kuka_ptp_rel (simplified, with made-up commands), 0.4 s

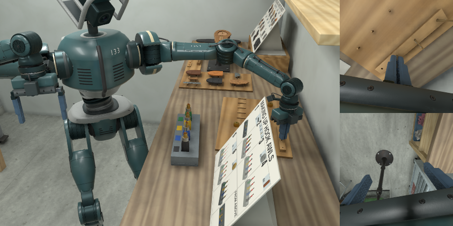R joints 115 50 -86 107 -74 103 -106, 428 -217 1115, 14 0 -99, 26 97 4, 110. L joints 98 65 -121 47 109 -75 -21, 460 627 866, 0 0 -100, -1 100 0, 3. Torso joints 358. Base. Camera 1310 -141 1565, -83 29 -48, 34 94 -2

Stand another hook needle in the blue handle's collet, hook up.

R: PTP_REL {A1 -0.01, A2 0.06, A3 0.01, A4 0.04, A5 0.00, A6 -0.01, A7 -0.02}
L: PTP_REL {A1 2.47, A2 0.64, A3 0.45, A4 0.97, A5 -1.57, A6 -2.27, A7 0.67}
L: GRIP(0.0)
